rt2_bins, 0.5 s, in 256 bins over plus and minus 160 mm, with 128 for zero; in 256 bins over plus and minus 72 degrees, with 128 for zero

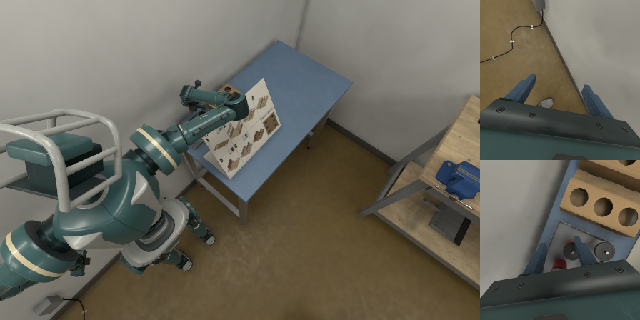R 288 -567 946, 21 -29 -93, -82 -57 -1, 53. L 225 383 667, 26 22 -94, 76 -65 5, 90. Base. Camera -418 -126 1975, 29 -31 -90, -75 -66 -2

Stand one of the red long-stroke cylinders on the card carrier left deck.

0 112 130 124 128 128 128 133 128 128 128 128 128 128 46 128 128 128
